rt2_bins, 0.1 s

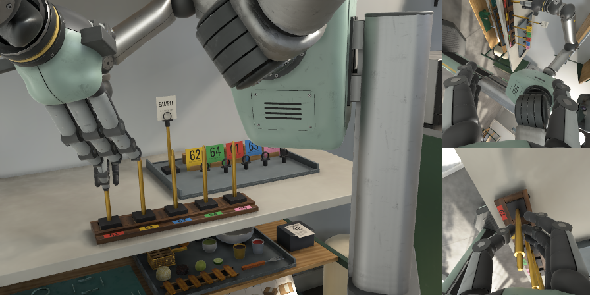R 550 -116 139, 0 0 -100, 47 -88 0, 7, tips 0 -9 145, 23 22 146, 0 15 144, -23 22 146. L 206 368 450, 11 -88 -47, 24 -44 87, 126, tips 0 76 145, 23 -74 147, 0 -74 147, -23 -74 147. Base. Camera -89 827 527, 32 -91 -27, -95 -32 -3

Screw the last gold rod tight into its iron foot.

0 129 128 128 126 127 88 255 128 128 128 128 128 128 128 128 128 128 128 128 128 128 128 128 128 128 0 128 128 128 128 128 128 128 128 128 128 128 128 128 128 128
